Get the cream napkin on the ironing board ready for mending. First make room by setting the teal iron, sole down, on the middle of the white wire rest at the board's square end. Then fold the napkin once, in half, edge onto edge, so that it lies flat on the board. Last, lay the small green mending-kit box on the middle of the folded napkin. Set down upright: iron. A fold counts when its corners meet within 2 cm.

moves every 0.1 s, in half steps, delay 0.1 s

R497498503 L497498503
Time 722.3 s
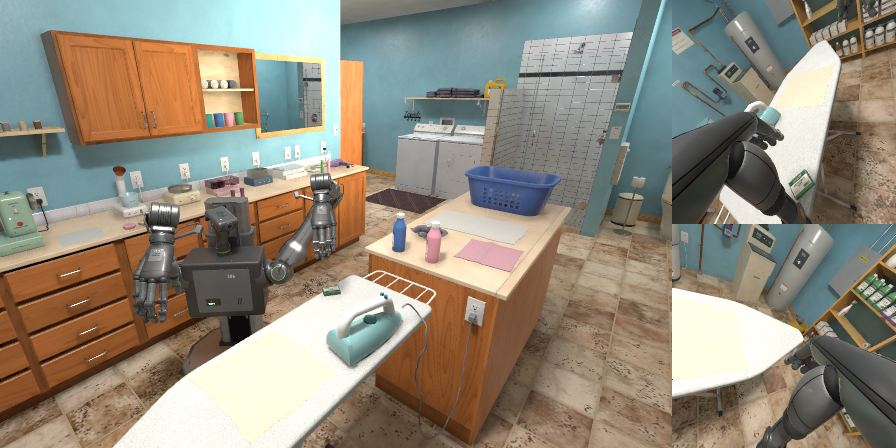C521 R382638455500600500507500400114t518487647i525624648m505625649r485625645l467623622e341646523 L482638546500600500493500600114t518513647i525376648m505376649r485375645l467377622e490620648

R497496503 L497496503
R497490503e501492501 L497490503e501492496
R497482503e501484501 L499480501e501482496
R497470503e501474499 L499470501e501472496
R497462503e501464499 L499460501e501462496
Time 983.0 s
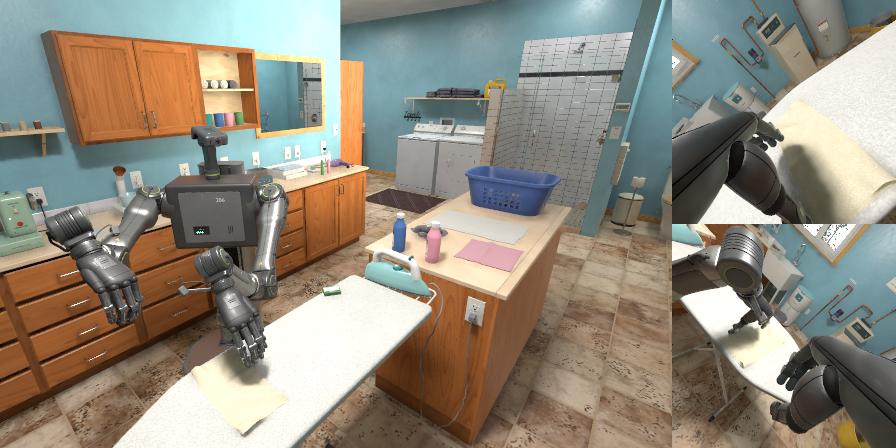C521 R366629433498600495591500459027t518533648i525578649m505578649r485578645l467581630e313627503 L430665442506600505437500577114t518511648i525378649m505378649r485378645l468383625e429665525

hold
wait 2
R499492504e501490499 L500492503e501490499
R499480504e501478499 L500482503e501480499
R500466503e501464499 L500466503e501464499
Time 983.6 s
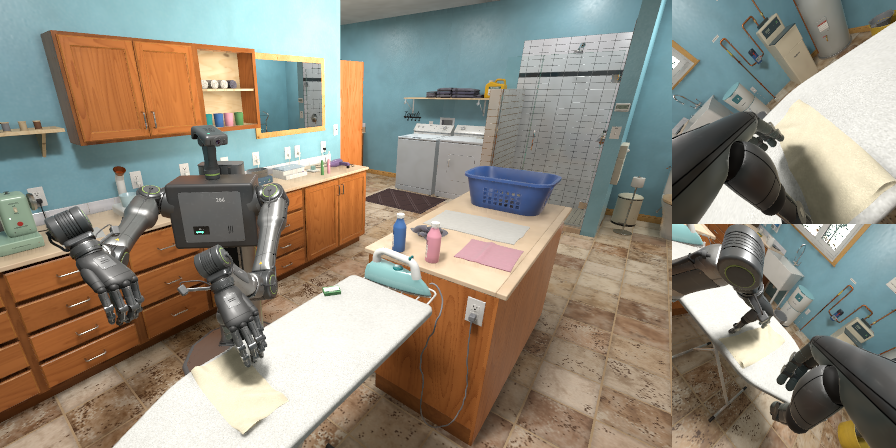C521 R366629433498600495591500459027t518533648i525578649m505578649r485578645l467581630e313626503 L430664442506600505437500577114t518511648i525378649m505378649r485378645l468383625e429664524

R500452503e501450499 L500452503e500452497
R500438503e501438499 L500438503e501440496
R499430504e501430499 L500430503e501434493
R499432504e501432499 L500434503e500434494
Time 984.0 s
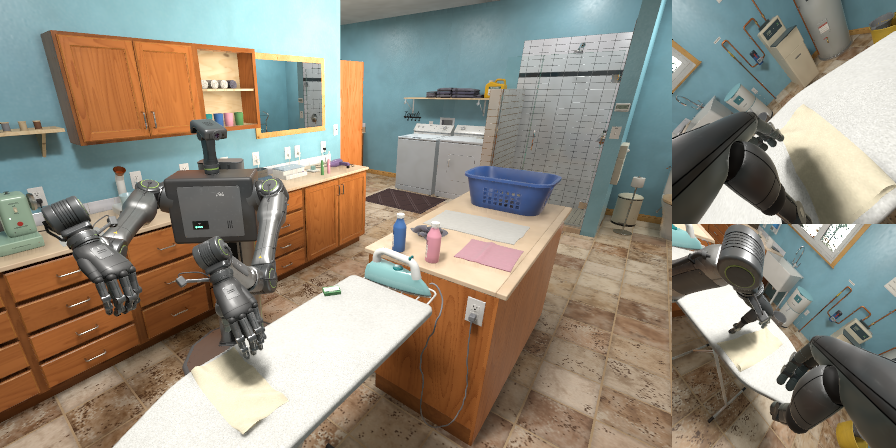C521 R366621433499600495591499459027t518533648i525578649m505578649r485578645l467581630e313620503 L430657442506600505437500577114t518511648i525378649m505378649r485378645l468383625e429658524

R499436504e501434499 L500436503e501436496
R500440503e503436500 L500440503e500438497
R500440503e503438500 L500440503e500438497
R500440503e503438500 L500440503e500438497
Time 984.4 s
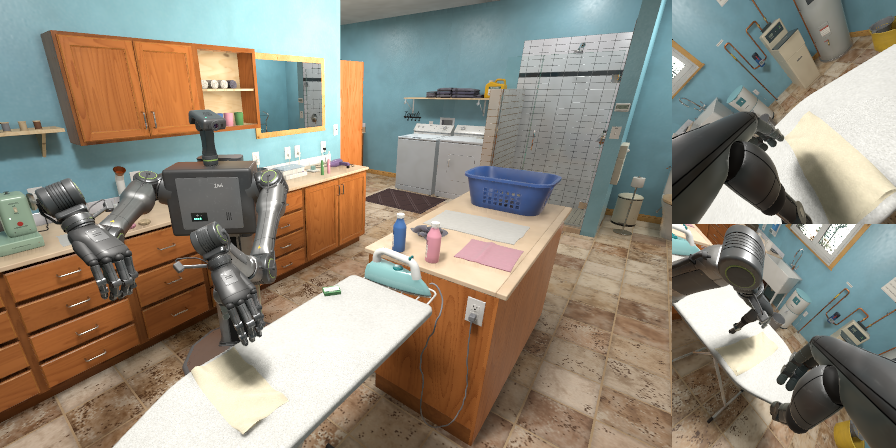C521 R366611433498600495591500459027t518533648i525578649m505578649r485578645l467581630e313610502 L431646442506600505436500577114t518511648i525378649m505378649r485378645l468383625e430648524

R500442503e501438499 L500440503e500440497
R500444503e501442499 L500444503e499442499
R500444503e501440499 L499442501e500440497
R499444504e501440499 L499444501e499442499
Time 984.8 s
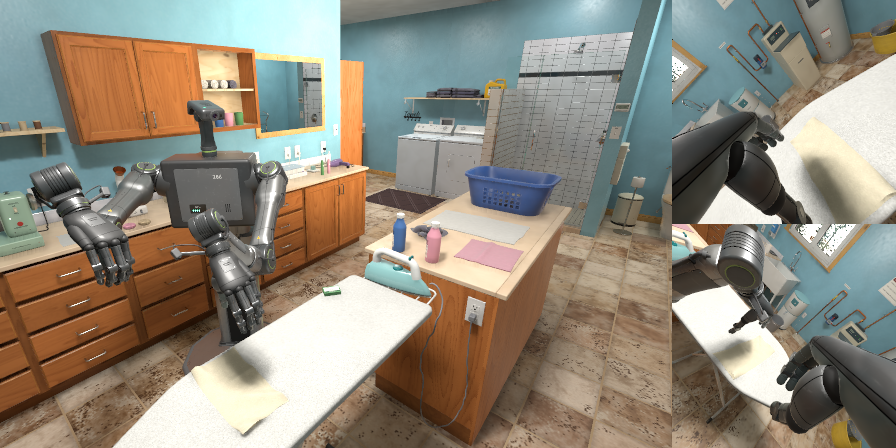C521 R366602433498600495591499459027t518533648i525578649m505578649r485578645l467581630e313600502 L431637442506600505436500577114t518511648i525378649m505378649r485378645l468383625e430639524

R499442504e501440499 L499442501e499440499
R499442504e501438499 L499442504e499440499
R499440504e501438499 L499442504e499440499
R500444503e501440499 L500444503e499442499
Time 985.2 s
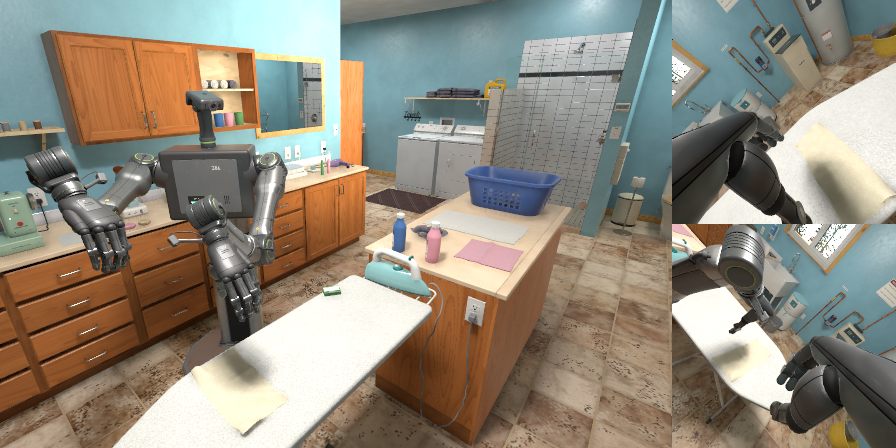C521 R366592433498600495591500459027t518533648i525578649m505578649r485578645l467581630e313591502 L430628442506600505436500577114t518511648i525378649m505378649r485378645l468383625e430629524

R500450503e503446500 L500450503e500446500
R500462503e501456501 L500462503e500454503
L500476503
hold
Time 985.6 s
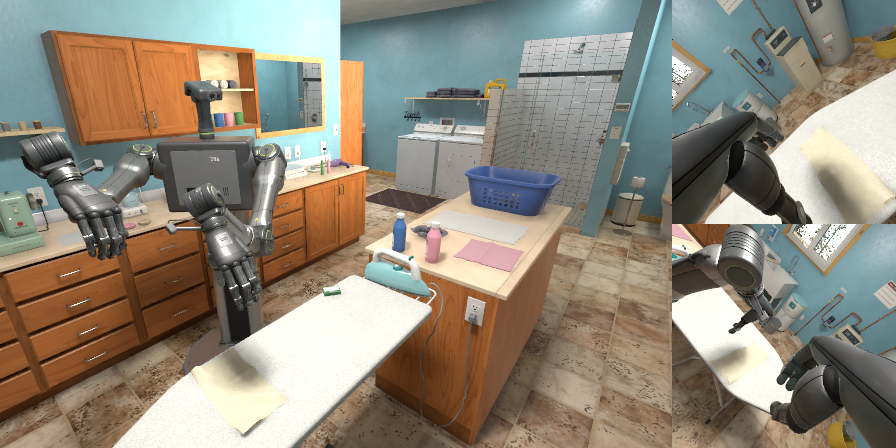C521 R366585433498600495591499459027t518533648i525578649m505578649r485578645l467581630e313583503 L431620442506600505436500577114t518511648i525378649m505378649r485378645l468383625e430621524

hold
hold
hold
hold
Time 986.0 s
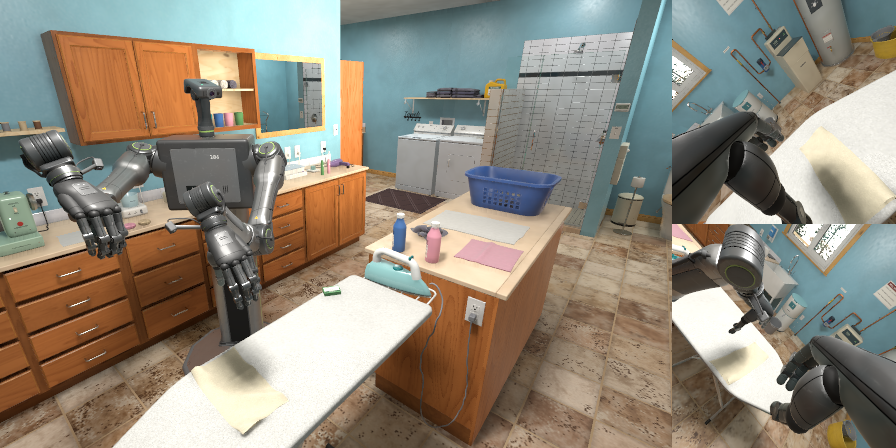C521 R366585433498600495591500459027t518533648i525578649m505578649r485578645l467581630e313582503 L431620442506600505437500577114t518511648i525378649m505378649r485378645l468383625e429620524

L501498507500504500500t500498500i500503500m500502500r500501500l499502501
R499496504 L503500508500510500500t500494500i500506500m500505500r500505500l499505503
L506504514500518500500t500492500i500509500m500508500r500508500l499506503
L510504518500526500500t500490500i500510500m500510500r500510500l500504502
L514506525501536501500t500494500m500511500r500510500
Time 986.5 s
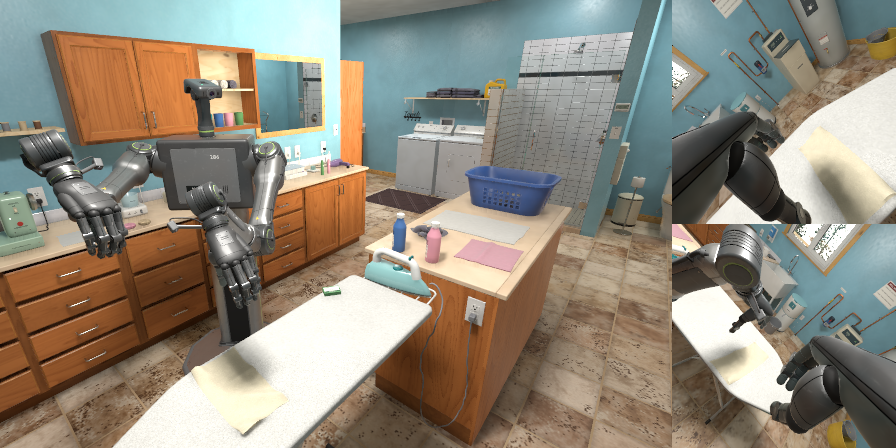C521 R366584433498600495591499459027t518533648i525578649m505578649r485578645l467581630e313582503 L431620443506600505440500580103t518505648i525384649m505383649r485383645l467388628e431621525

L519510529501542501500t499494500i500506500m500505500r500505500l500502501
L520512534500546503500t500498500i500502500m500500501r500504500
L523514539500548503500t500493500i500504500m500501500
L527516544501548504500t500498500i500501500
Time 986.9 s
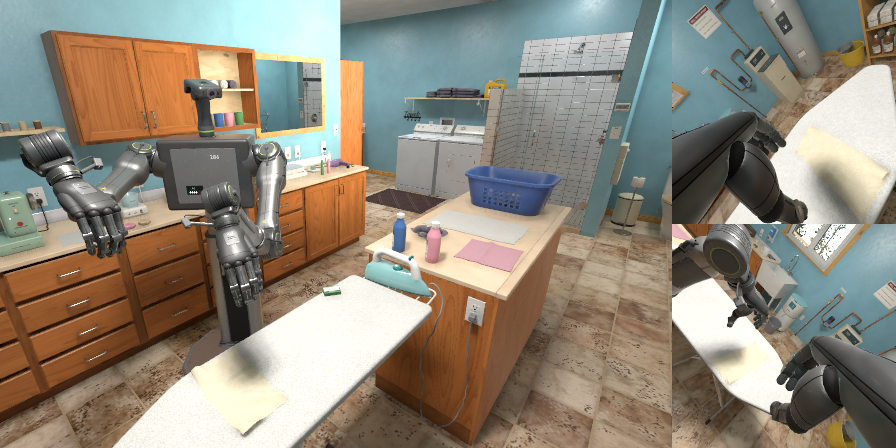C521 R366584433498600495591499459027t518533648i525578649m505578649r485578645l467581630e313582503 L434622447507600503459500591087t518497648i525393649m505392649r485391645l467391629e438626529

L530520549501548504500t500497501i500502501m500501500
L535522556503548503500t500501500i500499500m500501500
L538524562501548504500
L542526566503548503500
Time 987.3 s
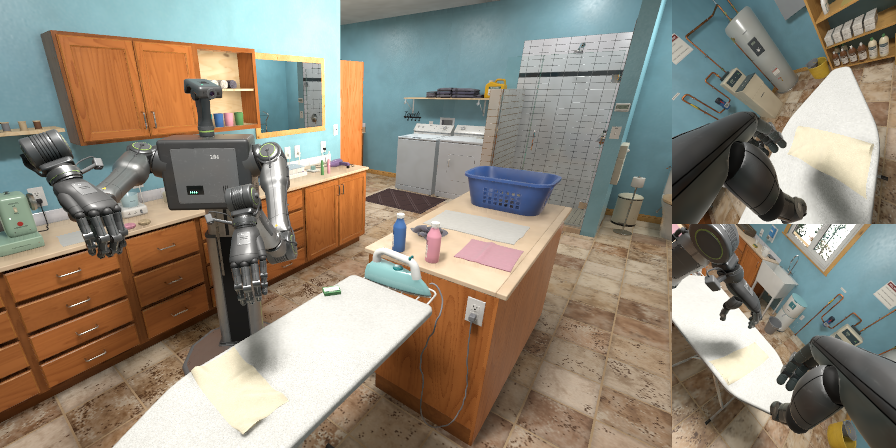C521 R366584433498600495591499459027t518533648i525578649m505578649r485578645l467581630e313582503 L438625454506600502485499599083t518494648i525394649m505392649r485393645l467391629e450632535

L543530570501548504500
L548532574503548503500
L549534579501548504500
L552534581501548504500
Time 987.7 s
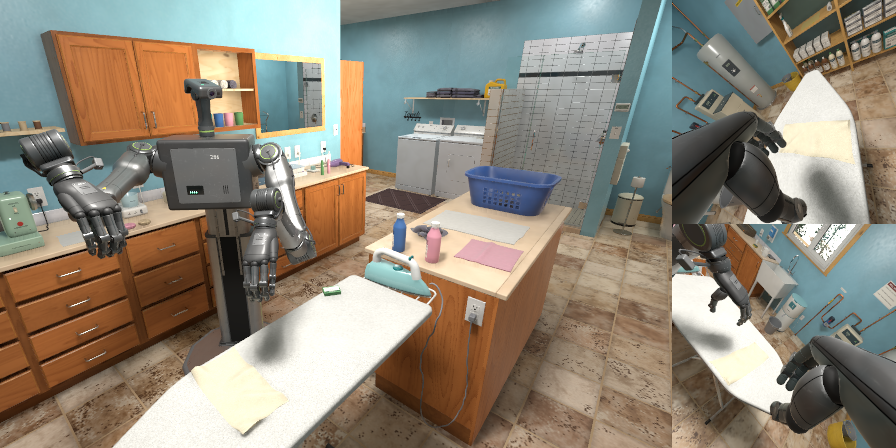C521 R366584433498600495591500459027t518533648i525578649m505578649r485578645l467581630e313582503 L445630465506600501513498599084t518495648i525393649m505393649r485393645l467391629e467636545

L553536586501548504500
L556538588503548503500
L558540593503548503500
L561542595503546503500
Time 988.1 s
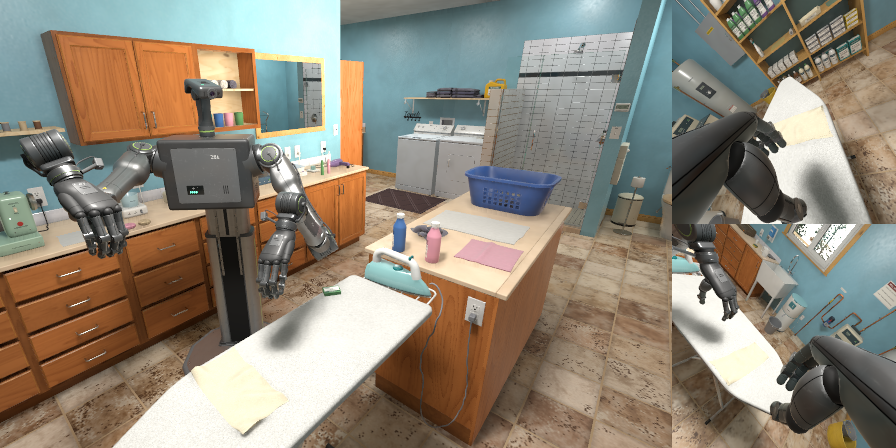C521 R366584433498600495591500459027t518533648i525578649m505578649r485578645l467581630e313582503 L454637478505600500540498592084t518495648i525393649m505393649r485393645l467391629e486638559

L561544598501546504500
L565544602501546504500
L566546604501548504500
L569546607503548503500
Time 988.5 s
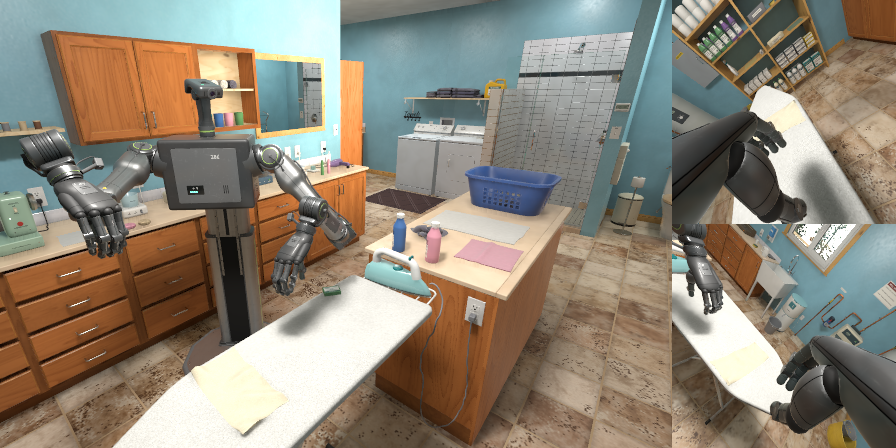C521 R366584433498600495591500459027t518533648i525578649m505578649r485578645l467581630e313582503 L463644494504600499563498578084t518495648i525393649m505393649r485393645l467391629e504635579

L571548608503548503500
L571548611503546503500
L571550611503544503500
L571550611503544503500
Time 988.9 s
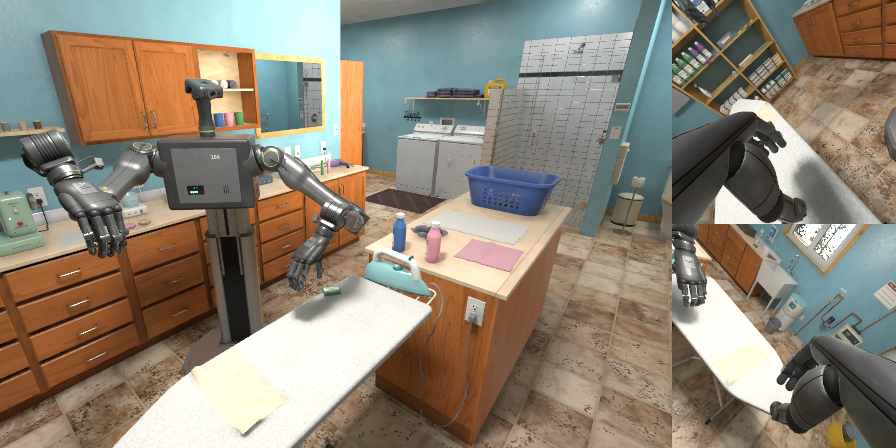C521 R366584433498600495591500459027t518533648i525578649m505578649r485578645l467581630e313582503 L474652511502600499582499558084t518495648i525393649m505393649r485393645l467391629e518627599

L571550608503542503500
L565544600503538503500
L558540590501534501500
L543530570501526501500
